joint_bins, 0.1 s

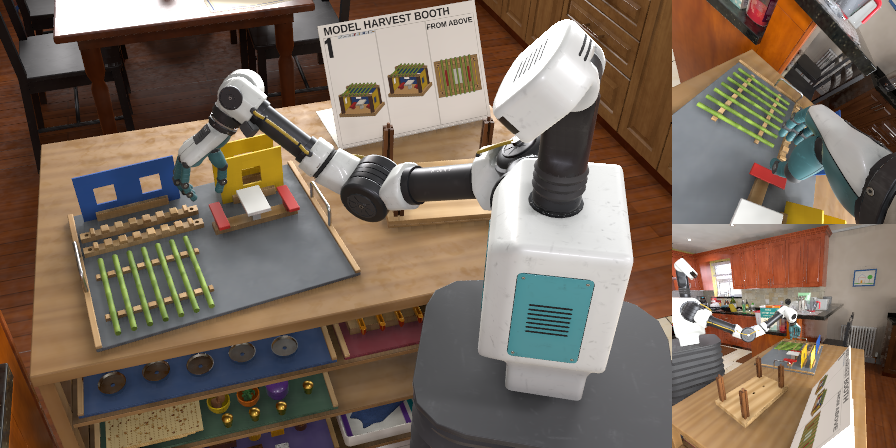R joints 56 20 67 39 -94 -33, 638 -326 150, -2 3 -100, 84 55 0, 38, tips 15 20 124, 21 73 125, 4 73 125, -12 74 122, -28 76 109. Torso joints 355. Base. Camera 103 813 1076, 18 -75 -64, -98 -21 -2

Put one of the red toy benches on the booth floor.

129 131 117 131 133 119 101 128 128 128 128 128 128 128 128 128 128 128 128 128 128 128 128 128 128 128
